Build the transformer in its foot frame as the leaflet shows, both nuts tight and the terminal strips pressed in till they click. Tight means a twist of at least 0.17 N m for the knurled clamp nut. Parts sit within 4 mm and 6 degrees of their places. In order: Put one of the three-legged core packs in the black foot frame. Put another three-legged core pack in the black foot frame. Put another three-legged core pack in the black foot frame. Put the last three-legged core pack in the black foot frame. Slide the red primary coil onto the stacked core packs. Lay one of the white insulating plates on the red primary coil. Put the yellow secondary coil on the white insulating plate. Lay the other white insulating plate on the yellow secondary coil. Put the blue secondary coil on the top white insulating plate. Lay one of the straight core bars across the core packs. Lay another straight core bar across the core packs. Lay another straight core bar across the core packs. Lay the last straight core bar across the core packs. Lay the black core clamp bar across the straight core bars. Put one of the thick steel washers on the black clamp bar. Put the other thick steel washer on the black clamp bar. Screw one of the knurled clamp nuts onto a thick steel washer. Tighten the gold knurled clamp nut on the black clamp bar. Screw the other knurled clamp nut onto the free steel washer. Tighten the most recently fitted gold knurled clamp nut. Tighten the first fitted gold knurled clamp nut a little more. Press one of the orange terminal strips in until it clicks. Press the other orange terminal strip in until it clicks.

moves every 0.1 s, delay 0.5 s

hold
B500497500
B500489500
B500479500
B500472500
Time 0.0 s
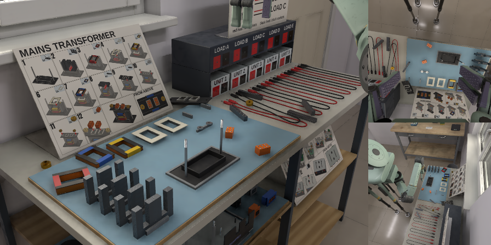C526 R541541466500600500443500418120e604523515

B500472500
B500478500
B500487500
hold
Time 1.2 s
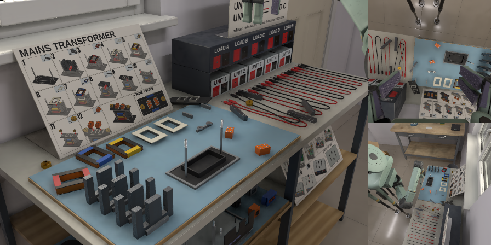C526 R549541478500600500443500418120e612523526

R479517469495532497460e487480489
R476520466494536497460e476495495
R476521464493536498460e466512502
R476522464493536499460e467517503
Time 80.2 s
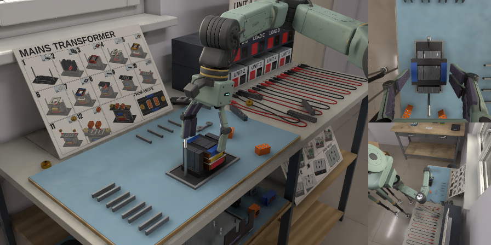C526 R513603445488598487427500568089e577544523

R515503540501535497460
R523505538501537497461
R527507540501537497500
R529508542500536497500
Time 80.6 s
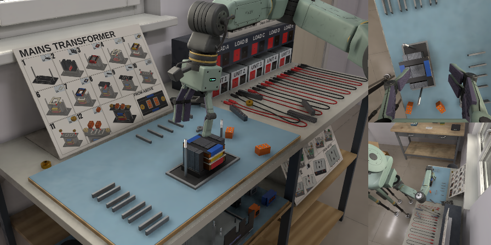C526 R506597453487599491446500584083e577540523

R530508543499534497500
R531507545499534496500
R531506546499534496500
R532507547499535497500
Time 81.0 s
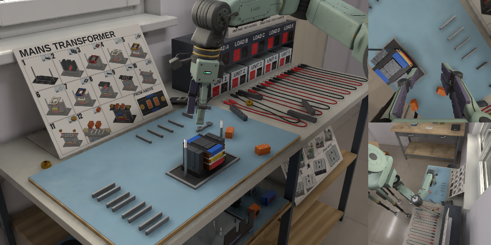C526 R512599471489599499493501600049e590537527

R532509543498534498500
R528509537498535498500e533503498
R521508529498534498500e523504498
R515508524499524498500
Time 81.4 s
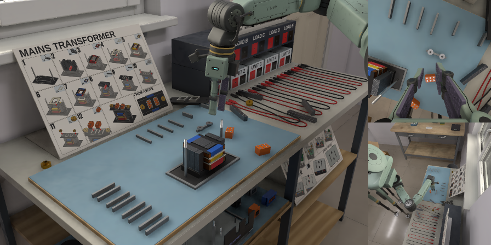C526 R524602489494600502544501590028e608535530

R513510521499512499500
R511514518
R508516514
R504511508501500500500
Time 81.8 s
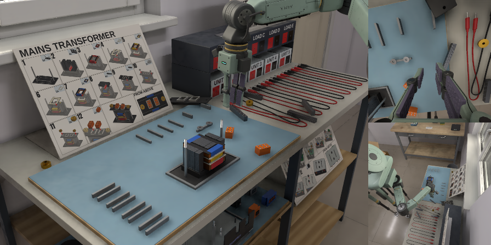C526 R538605508498600501583501556028e626535530

hold
hold
R499504498
R498508496500499499500
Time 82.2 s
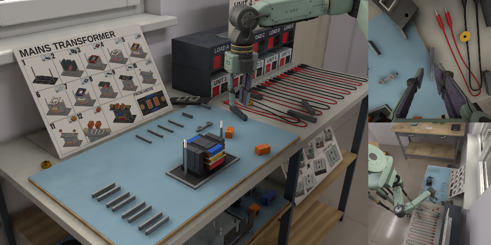C526 R544610517499600499594501535028e633538529

R498511496
R499511498500500500500
R500507500
hold
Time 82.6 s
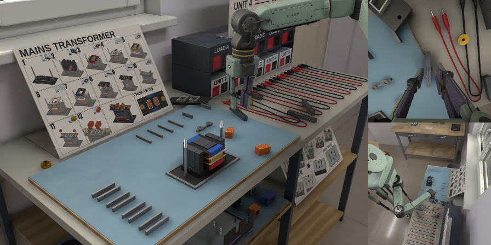C526 R545613519499600500594501535028e634539529

hold
R500500500500500500472
hold
hold
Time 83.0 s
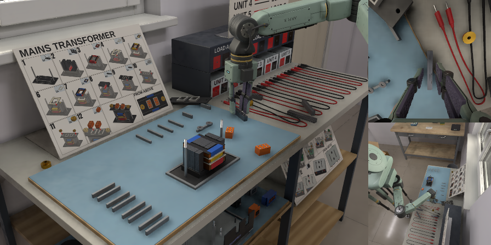C526 R544617518500600500594500535028e632541530

hold
hold
hold
hold
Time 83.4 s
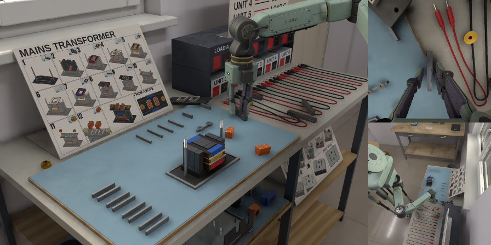C526 R544617518500600500594500535027e632541530

hold
hold
hold
R499490498
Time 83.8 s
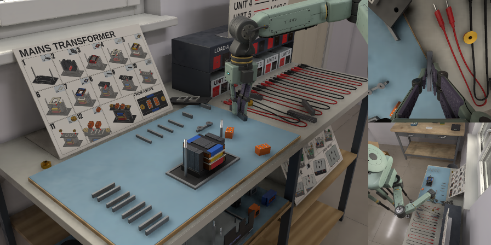C526 R544617518500600500594500535012e632541530

R498480495500499500500
R495477489500496500500
R492478484500491500500
R488479479500480500500
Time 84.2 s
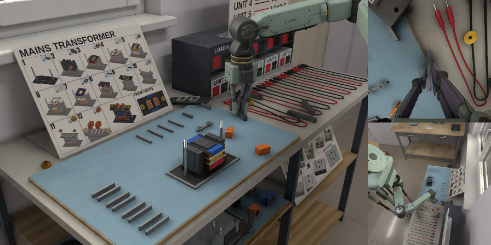C526 R544617518500600500594500535012e632541530

R486479474500470500500
R482479467500466500500
R478479462500465500500
R477483459500465500500
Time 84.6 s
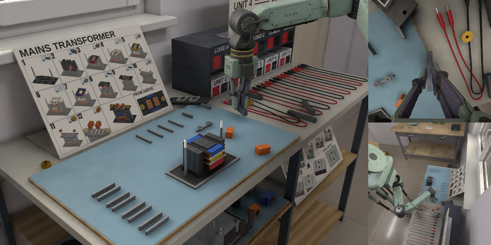C526 R543611515500600500593500538012e631538529

R477488459499467500500
R478491457499466500500
R478493456500464500500e456505496
R479495456500463500500
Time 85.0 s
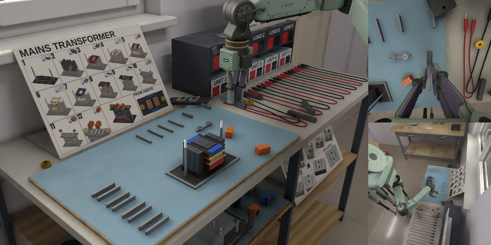C526 R537602504500600500571500570012e623534530

R479498457500463500500
R481498457499464500500
R483497457499464500500
R485498461500463501500
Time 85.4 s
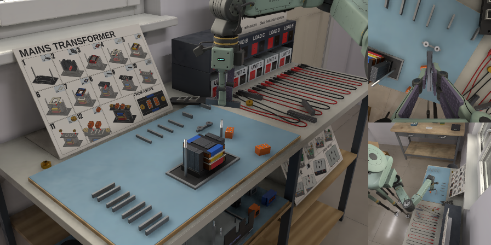C526 R527596487500600500528500596012e607533529

R487500467500464501500
R490502474499474500500
R492504478499484500500
R492509481500492500500
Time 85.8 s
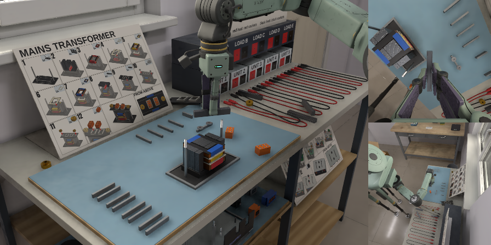C526 R518595468501600500474500597012e587535526

R493512485
R496509491
R499503498
hold
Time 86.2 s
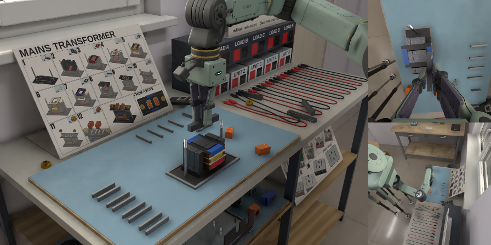C526 R513595453500600500431500573012e573537520

hold
hold
R500501500
R500502499
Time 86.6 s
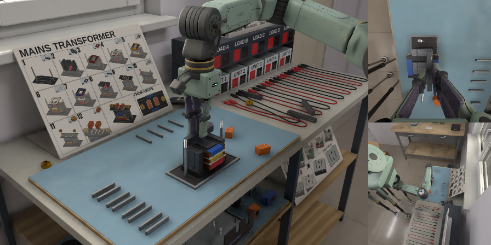C526 R510599447501600500426500568012e567539516

R500503499
R500503500
hold
R500501500
hold
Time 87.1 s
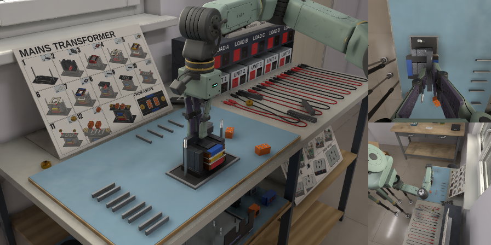C526 R510599447500600500426500568012e567539517

hold
R500501500500500500514
R500501500500500500504
hold
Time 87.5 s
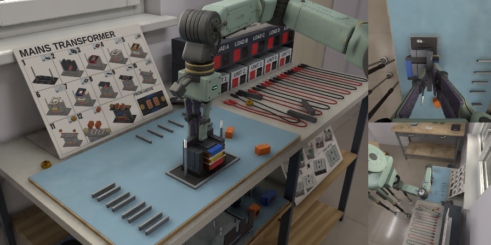C526 R510600447500600500426500568012e567540517

hold
hold
hold
hold
hold
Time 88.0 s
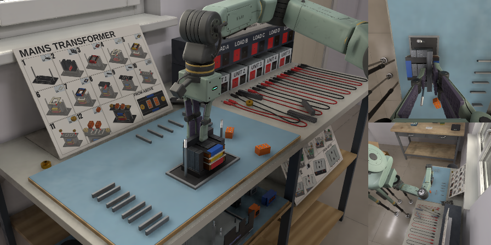C526 R510601447500600500426500568018e567540517

R500495500
R500487499
R500482499
R500481499
R500485499
hold
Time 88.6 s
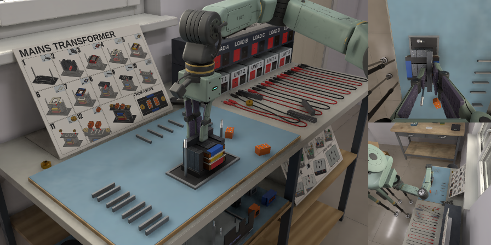C526 R510600447500600500427500568016e567540517

R500499500
hold
hold
B497499500
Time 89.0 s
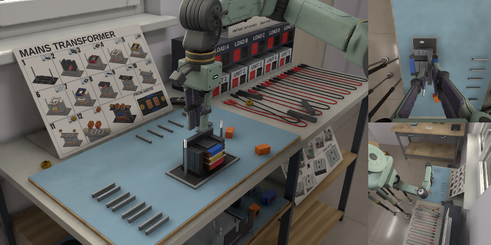C526 R510593446500600500427500568016e567537516

B487496500
B472491500
B459487500
B449484500
B445483499
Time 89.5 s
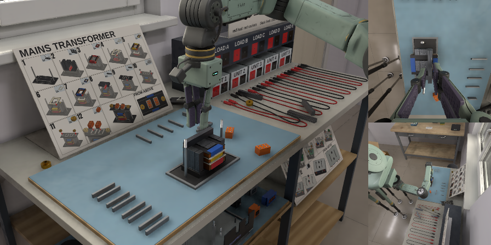C526 R510592446500600500426500568016e567536516

B443483499
B448484500
B454486500
B468490500
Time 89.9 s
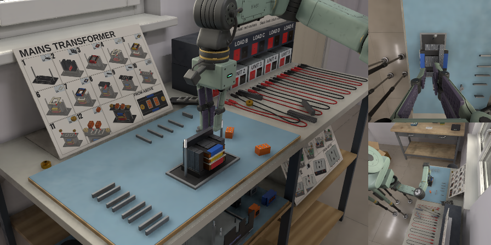C526 R520592443501600500427501568016e578536513

B482494500
hold
hold
hold
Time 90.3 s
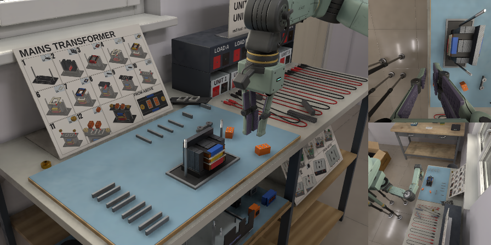C526 R544592436500600500427500568016e601536505

hold
hold
hold
R505502511499503501540
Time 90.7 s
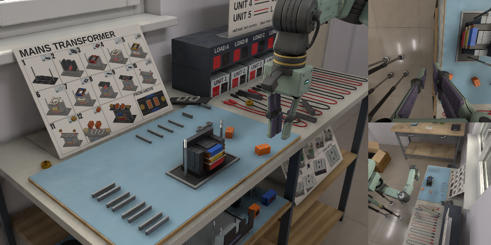C526 R554592433500600500427500568016e611536502

R512503524497506503540
R518505535496508504540
R521506540495509505540
R522508544495510505540
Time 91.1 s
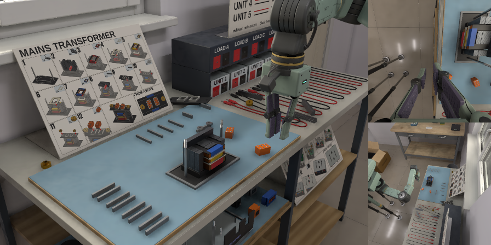C526 R553592433500600500427500568016e611536502

R523510546495511505540
R524511547495511505540
R525510546496510506540
R525508546497510506540
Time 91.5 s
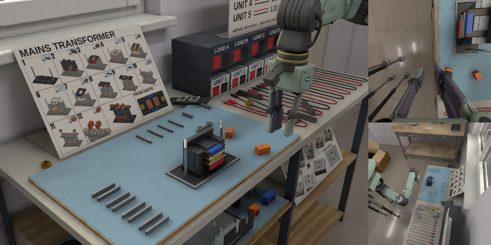C526 R558594442496600497432500573028e622538509

R523507546497510505535e559523498
R523507546497511505500e559524494
R524506545497511506500
R524506544497510506500
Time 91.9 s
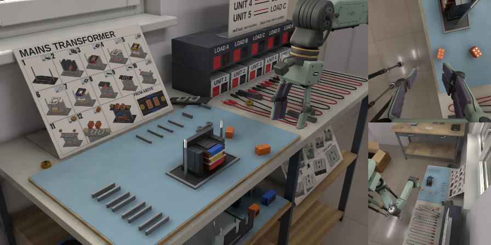C526 R567597461487599490444501583064e649546518

R523508545497510506500
R522507545498511506500
R522506545499511507500
R523507545499511507500
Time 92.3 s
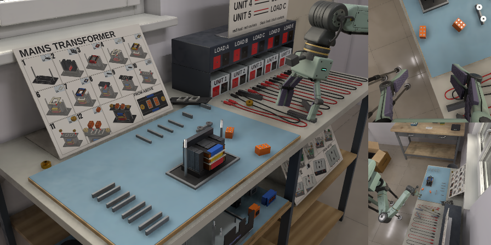C526 R578601481477596488457501590099e677556518

R524509544498511507500
R524510541499513509500
R522511538499515510500
R519511532500510506500
